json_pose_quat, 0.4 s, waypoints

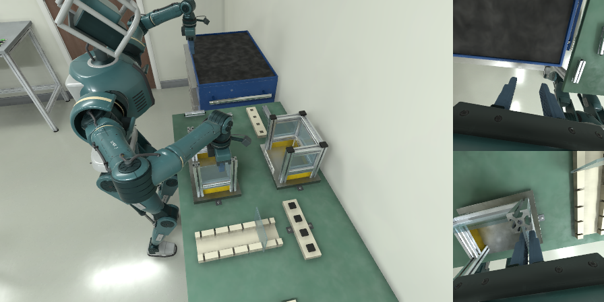R 412 -276 165, 0 0 -100, 12 -99 0, 5. L 313 467 261, 1 2 -100, -2 -100 -2, 43. Base. Camera 382 -852 857, 6 69 -73, 100 -8 0
{"right": {"position": [0.412, -0.276, 0.165], "rotation": [0.000, 0.998, 0.059, 0.001], "gripper": 0.005}, "left": {"position": [0.313, 0.467, 0.261], "rotation": [0.008, -1.000, 0.008, -0.003], "gripper": 0.043}, "base": [0.000, 0.000, 0.000]}

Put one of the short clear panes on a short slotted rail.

{"right": {"position": [0.412, -0.276, 0.162], "gripper": 0.000}, "left": {"position": [0.312, 0.467, 0.261], "rotation": [0.009, -1.000, 0.013, -0.003]}, "base": [0.000, -0.001, -0.001]}
